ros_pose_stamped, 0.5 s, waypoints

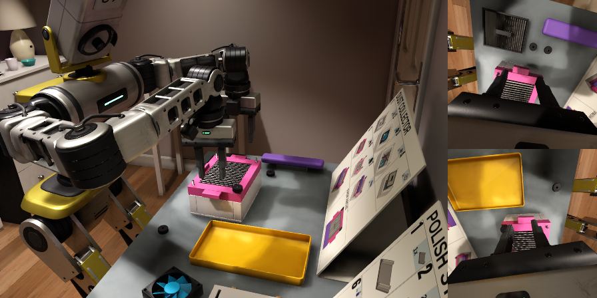R 391 -55 943, 0 0 -100, -98 -20 0, 36. L 381 157 940, 0 0 -100, 100 1 0, 58. Base. Camera 710 -734 1351, -35 83 -43, 93 36 -6
right_pose: {position: {x: 0.3909, y: -0.0547, z: 0.9427}, orientation: {x: 0.775, y: -0.632, z: 0.001, w: 0.000}}
right_gripper: {position: 0.0363}
left_pose: {position: {x: 0.3810, y: 0.1566, z: 0.9401}, orientation: {x: -0.703, y: -0.711, z: -0.001, w: 0.000}}
left_gripper: {position: 0.0577}
base: {forward: 0.0000, left: 0.0000, turn_left: 0.000}

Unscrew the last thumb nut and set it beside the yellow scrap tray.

right_pose: {position: {x: 0.4274, y: -0.0322, z: 0.9334}, orientation: {x: 0.551, y: -0.835, z: -0.002, w: 0.000}}
left_pose: {position: {x: 0.3808, y: 0.1563, z: 0.9404}, orientation: {x: -0.703, y: -0.711, z: -0.001, w: 0.000}}
base: {forward: -0.0001, left: 0.0000, turn_left: 0.000}
